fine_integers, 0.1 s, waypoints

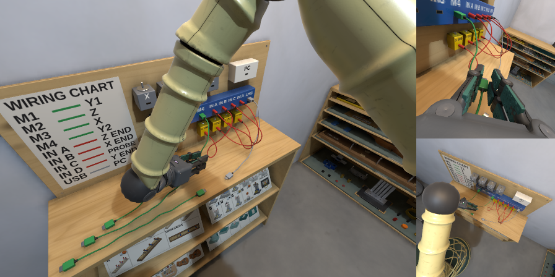R 658 -122 923, 28 -87 -40, -95 -31 2, 19. Camera 277 96 1387, 64 -42 -64, -55 -84 1
65839,-12183,92310,17878,-12756,11483,1878

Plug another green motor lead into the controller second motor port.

66711,-14317,95624,20073,-10836,12835,0
